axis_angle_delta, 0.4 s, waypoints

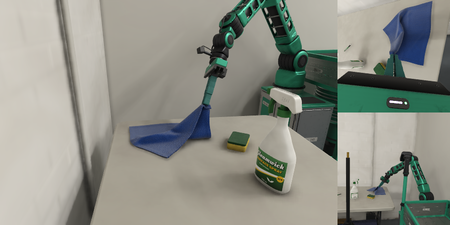R 881 369 874, 35 46 -81, 6 -88 -47, 3. Camera 1121 1231 1169, -10 -93 -36, -99 11 0

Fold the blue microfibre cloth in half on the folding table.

position: 0.2 -5.6 -5.2; rotation: 0.99 -0.14 -0.08 6.7; gripper: 0.0
